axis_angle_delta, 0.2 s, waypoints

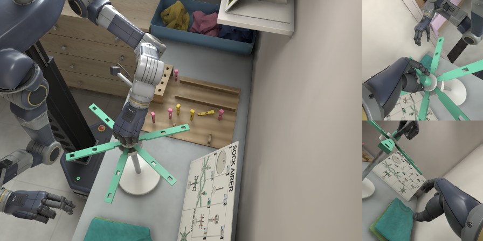R 255 -476 1048, 59 -2 -81, 79 21 57, 70, tips 15 4 125, 24 89 126, 6 89 125, -10 40 66, -21 39 60. L 388 -228 1131, 0 -1 -100, 31 95 -1, 6, tips -1 -31 125, 32 -61 126, 7 -45 70, -9 -41 62, -21 -41 56. Base. Camera 623 -575 1893, -10 50 -86, 97 25 3

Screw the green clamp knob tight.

right position: 0.0 0.0 0.0; gripper: 7.1; thumb: 0.0 0.0 0.0; index: 0.0 0.0 0.0; middle: 0.0 0.0 0.0; ring: 0.0 0.0 0.0; little: 0.0 0.0 0.0
left position: 0.0 0.0 -0.1; rotation: 0.60 -0.04 -0.80 0.1; gripper: 1.0; thumb: -0.2 0.4 0.0; index: 0.0 -0.3 -0.1; middle: 0.0 0.0 -0.1; ring: 0.0 0.0 0.0; little: 0.0 0.0 -0.1
base: 0.0 0.0 0.0
